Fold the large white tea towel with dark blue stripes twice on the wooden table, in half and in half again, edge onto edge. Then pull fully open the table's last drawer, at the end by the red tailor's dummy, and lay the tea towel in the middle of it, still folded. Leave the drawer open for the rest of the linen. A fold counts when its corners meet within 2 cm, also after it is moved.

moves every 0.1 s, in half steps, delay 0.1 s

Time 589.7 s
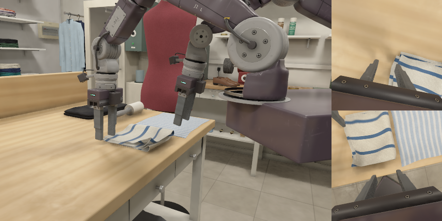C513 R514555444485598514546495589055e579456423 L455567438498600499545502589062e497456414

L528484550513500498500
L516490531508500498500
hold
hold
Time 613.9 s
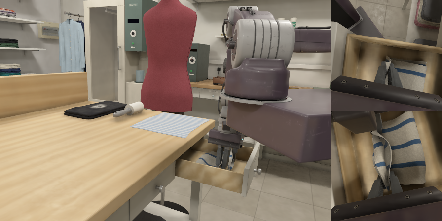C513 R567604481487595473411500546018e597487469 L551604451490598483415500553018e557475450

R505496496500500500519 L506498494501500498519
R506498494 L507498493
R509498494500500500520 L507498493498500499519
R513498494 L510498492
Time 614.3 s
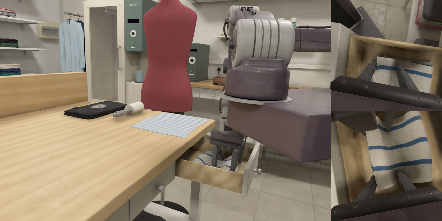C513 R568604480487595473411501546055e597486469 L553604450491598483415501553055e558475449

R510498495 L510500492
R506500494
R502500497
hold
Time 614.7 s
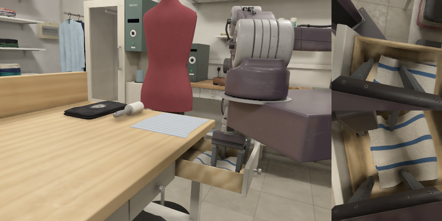C513 R570604479486595473411500546075e598485469 L554604449491598482415501553074e559475449

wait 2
L501500498
R501500498
hold
R498500499 L498502499
R493500500 L494502501
R489500503 L489502503
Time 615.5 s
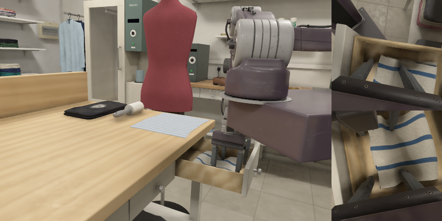C513 R570604479487595473411500546075e598485469 L554605449491598482415501553074e559475449

R487498506 L485502505
R485500505 L485502505
R485500505 L485502505
R488500504 L486500503
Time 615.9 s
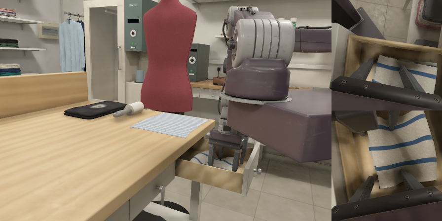C513 R567605480487595473411501546075e597487469 L551605450491598482415501552074e557475450

R491500504 L489500503
L494502501
L497502501
hold
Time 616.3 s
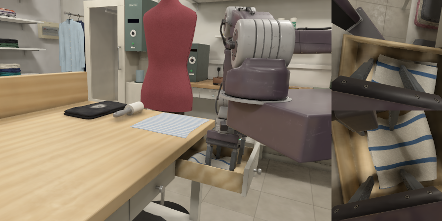C513 R566605481487595473411500546075e596488469 L550605451490598482415501553074e555476450

hold
hold
R498488499 L501490498
R499478497500500500488 L501480498500500500488
R501472498 L499472497
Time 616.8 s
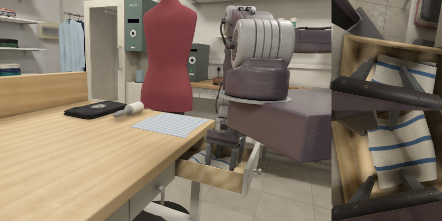C513 R565603481486595473411500546075e596487469 L550603451490598482415501553074e555475450

R501472498500500500461 L499472497500500500462
R498480499 L499480497
R494490501500498500473 L498490499500500500477
R494496501
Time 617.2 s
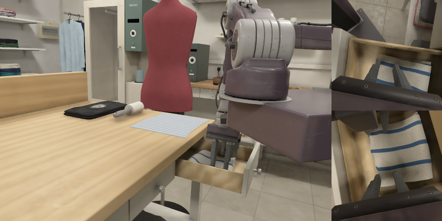C513 R565599481487595473411500546021e597483468 L549599451490598483415501553021e555470448

R497500501500500500489 L498500499500500500488
R498502499 L500504500
R501506498 L500506500
R501514498 L501514498
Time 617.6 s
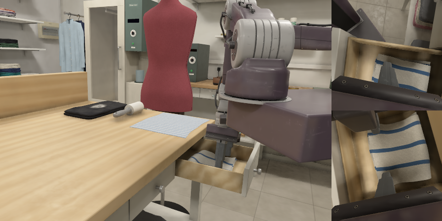C513 R564599482487595473411500545000e596484468 L549599451491598482415501553000e554470448

R501520498 L501520498
R501522498 L501522498
R501520498 L501520498
R501514498 L501514498
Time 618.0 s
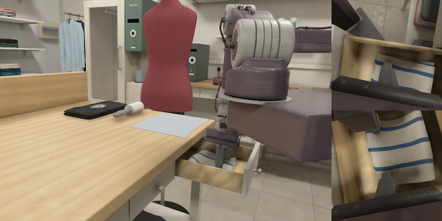C513 R565604482487595473411501545000e596487468 L549604451491598482415501553000e554474450

R501506498 L501506498
R505502496 L505502496
R509502494 L509502494
R514502492 L514502492
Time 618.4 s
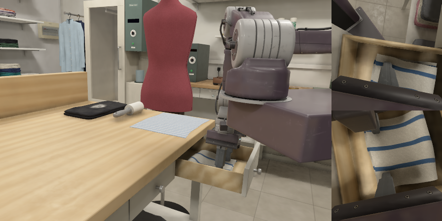C513 R565605481487595473411500546000e596489469 L550605451490598483415501553000e555476450

R518502490 L517502492
R519502488 L518502490
R518502490 L516502489
R514502492 L512502491
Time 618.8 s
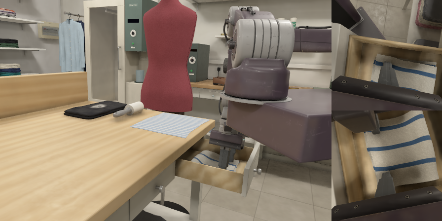C513 R568605480486595473411500546000e597487469 L553605449490598483415501553000e557475450

R510502495 L509502494
hold
R503502495
L502502497
R502502497
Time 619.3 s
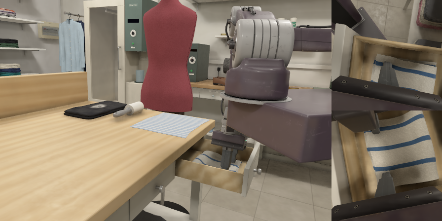C513 R569605479486595473411500546000e598486469 L554605449490598483415501553000e559475449

R502498497500500500510 L502498497500500500510
R502476497500500500508 L499476497500500500508
R502450497500500500523 L500450496500500500523
R505424496 L505424496
R509408494500500500532 L509408494500500500536
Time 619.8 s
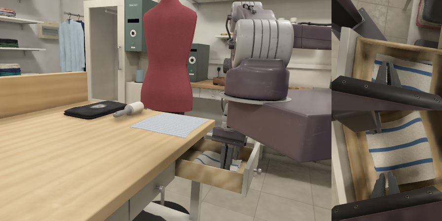C513 R570600479486595473411500546010e598481469 L554600449490598483415501553006e559470448

R512402491 L512402491
R513404490498500499540 L513404490500500500518
R512406491498500499533 L512406491
R514408492498500499520 L512408491497500501510
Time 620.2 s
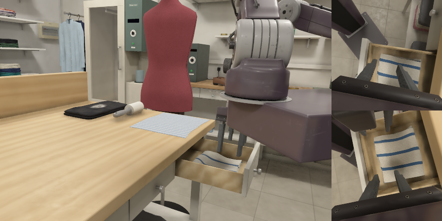C513 R572580478486596474411500546050e602464464 L556580447491598484415501553060e559453438

R511422493 L511422493
R509444494 L509442494
R505470496 L505468496
hold
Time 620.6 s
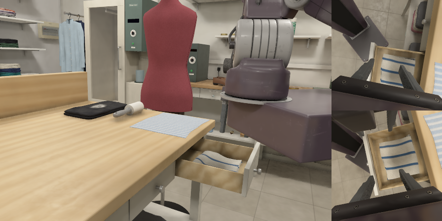C513 R574564477486595474411500546070e606452458 L559564446490598483415501553070e558441427

R500498500
hold
hold
hold
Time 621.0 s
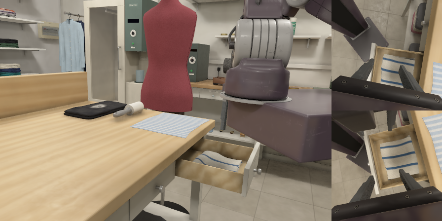C513 R574563477486595473411500546070e607451458 L559563446490598482415501553070e558441427

R500498496 L499500497
L498500496
hold
hold
hold
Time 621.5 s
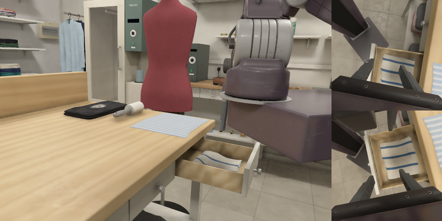C513 R574563477486595473411500546070e607451458 L558563446490598483415501553070e558441427

L500528496498504499480
L500558493497510498460
L497582489497516498460
L497592489497518498460
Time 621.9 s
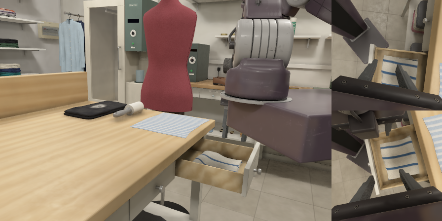C513 R574563477486595473411500546070e607451458 L558571445490598481418503557037e559445431

R499498497 L498598487497516498470
L497598489497514498500
L499592490499510497500
L500580493
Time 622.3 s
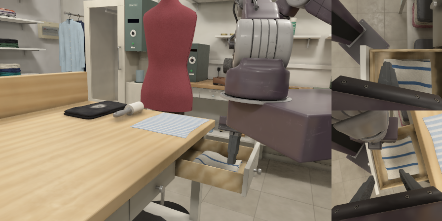C513 R574563477486595473411500546070e607451458 L557592443490597479425506566000e562461443

L499556497
L501534498
L501520498
L500514500
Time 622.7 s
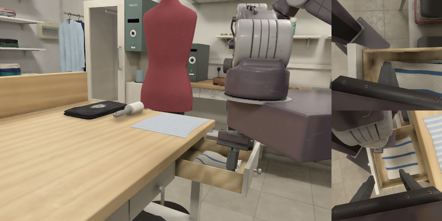C513 R574563477486595473411500546070e607451458 L557603442490597480425506566000e563473448

L500508500
hold
hold
hold
hold
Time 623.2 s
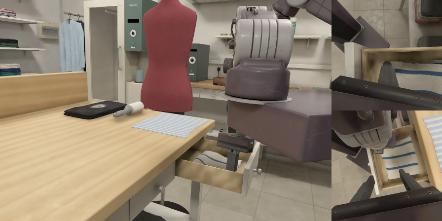C513 R574563477486595473411500546070e607451458 L557605442490597480425506566000e563475449

L498494499
L496486500
L483486508
L472492515
L474502512
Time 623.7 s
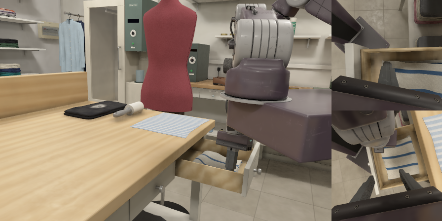C513 R574563477486595473411500546070e607451458 L556603443490597480425506566000e561473448

L485510505
L494510501
L500508500
hold
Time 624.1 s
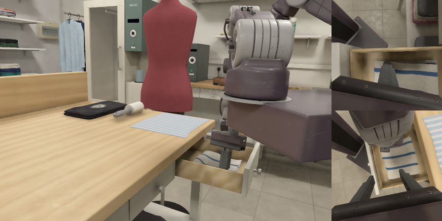C513 R574563477486595473411500546070e607451458 L552604445490597480425506566000e558475449

hold
hold
hold
hold
L501476498500500500510
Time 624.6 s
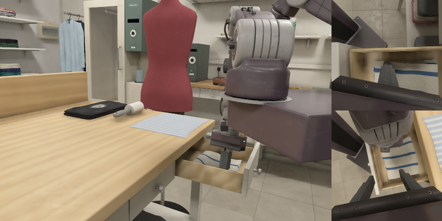C513 R574563477486595473411500546070e607451458 L552605445490597480425506566000e558475449

L501448498500500500523
L502424497
L505410496500500500540
L508404495499500502518
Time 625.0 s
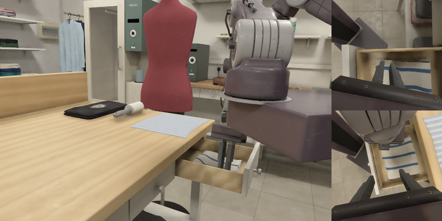C513 R574563477486595473411500546070e607451458 L552595446490598480425506566023e558466446

L509404496499500502520
L511404497
L509408496498498499510
L508422495
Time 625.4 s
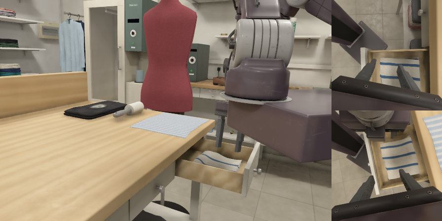C513 R574563477486595473411500546070e607451458 L554575445489598481425505566060e558449435

L507442497
L504468498
hold
L501498498
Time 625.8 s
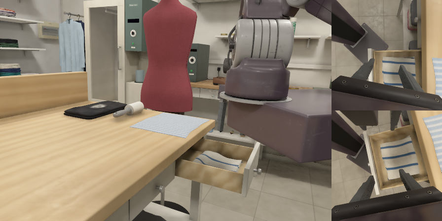C513 R574563477486595473411500546070e607451458 L555563445490598480425506566070e557441427

hold
hold
hold
hold
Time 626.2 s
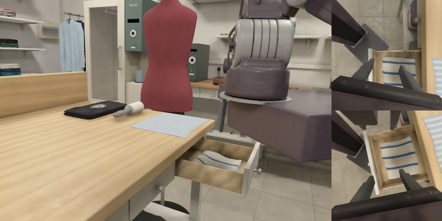C513 R574563477486595473411500546070e607451458 L555563445490597480425506566070e557441427

hold
hold
hold
hold
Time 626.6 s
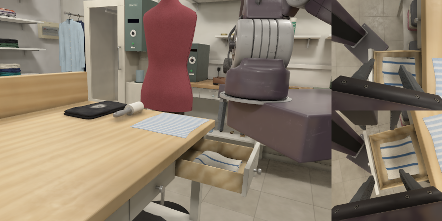C513 R574563477486595473411500546070e607451458 L555563445490597480425506566070e557441427

hold
hold
hold
hold
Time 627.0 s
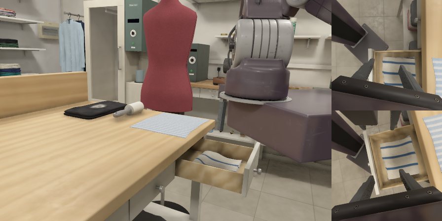C513 R574563477486595473411500546070e607451458 L555563445490597480425506566070e557441427

done
